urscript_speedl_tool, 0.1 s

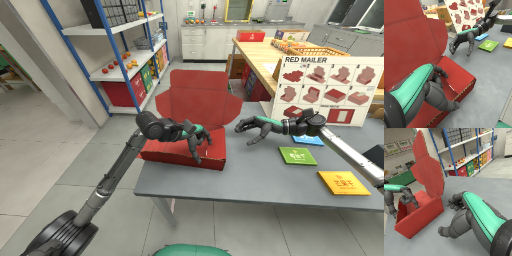R 201 384 344, -79 53 -30, -41 -9 91, 60, tips 15 9 124, 21 84 125, 4 84 125, -12 85 121, -28 86 110. L 38 375 268, 42 88 -22, -50 2 -87, 50, tips 16 -2 124, 15 -90 126, 6 -44 73, -10 -40 65, -21 -40 58. Base. Head 4 32. Camera 441, -1 70 71, 100 1 0

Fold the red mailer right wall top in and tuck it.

speedl(in_tool([0.024, 0.083, 0.064, -0.20, 0.19, 0.42]), a=5) # right
rq_move(95) # right
set_thumb([0.000, 0.000, 0.000]) # right
set_index([0.000, 0.000, 0.000]) # right
set_middle([0.000, 0.000, 0.000]) # right
set_ring([0.000, 0.000, 0.000]) # right
set_little([0.000, 0.000, 0.000]) # right
speedl(in_tool([0.000, 0.000, 0.000, 0.00, 0.00, 0.00]), a=5) # left
rq_move(126) # left
set_thumb([0.000, 0.000, 0.000]) # left
set_index([0.000, 0.000, 0.000]) # left
set_middle([0.000, 0.000, 0.000]) # left
set_ring([0.000, 0.000, 0.000]) # left
set_little([0.000, 0.000, 0.000]) # left
set_base([0.000, 0.000, 0.00])
set_head([0.00, 0.00])
